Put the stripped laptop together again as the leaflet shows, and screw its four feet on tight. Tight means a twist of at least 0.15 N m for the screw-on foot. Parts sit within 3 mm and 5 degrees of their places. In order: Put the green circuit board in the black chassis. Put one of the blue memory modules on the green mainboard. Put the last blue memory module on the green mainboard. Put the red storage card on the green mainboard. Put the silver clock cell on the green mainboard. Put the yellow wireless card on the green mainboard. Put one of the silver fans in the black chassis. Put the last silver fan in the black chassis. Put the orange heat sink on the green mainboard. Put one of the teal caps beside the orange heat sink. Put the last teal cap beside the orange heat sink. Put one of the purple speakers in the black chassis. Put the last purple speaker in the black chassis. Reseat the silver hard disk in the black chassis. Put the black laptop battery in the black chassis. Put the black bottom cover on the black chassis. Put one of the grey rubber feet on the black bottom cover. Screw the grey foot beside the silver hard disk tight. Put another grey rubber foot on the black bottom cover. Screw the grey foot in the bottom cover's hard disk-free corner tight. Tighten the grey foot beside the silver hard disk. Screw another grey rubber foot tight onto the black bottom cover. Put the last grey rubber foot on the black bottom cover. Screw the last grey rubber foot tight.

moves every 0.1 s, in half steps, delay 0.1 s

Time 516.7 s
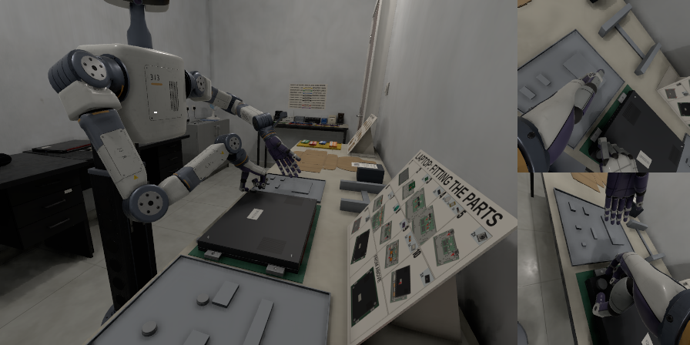C517 R496590472502600501588498548025t516519606i516574608m506543574r490540566l479539559e426571398 L525568489500550414430438464029t556396574i527357597m504346602r482355597l460377585e464515591

R502500501500484500500
R500500500500484500500
R500500500500484500500
R500500500500484500500
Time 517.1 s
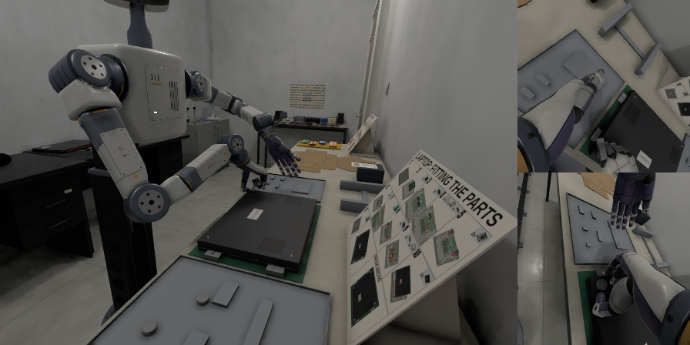C517 R496590472502600501581498558025t516519606i516574608m506543574r490540566l479539559e428570396 L525568489500550414430438464029t556396574i527357597m504346602r482355597l460377585e464515591

R500500500500484500500
R500500500500486500500
R500500500500492500500
hold
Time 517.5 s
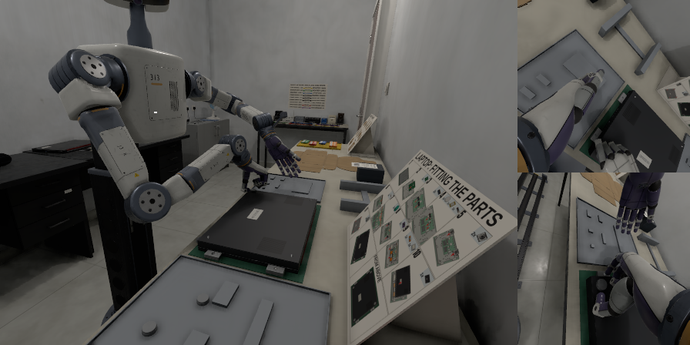C517 R496590472502600501575498566025t516519606i516574608m506543574r490540566l479539559e429568394 L525568489500550414430438464029t556396574i527357597m504346602r482355597l460377585e464515591

hold
R498482490
R495468475500498500500
R490470447500496500500
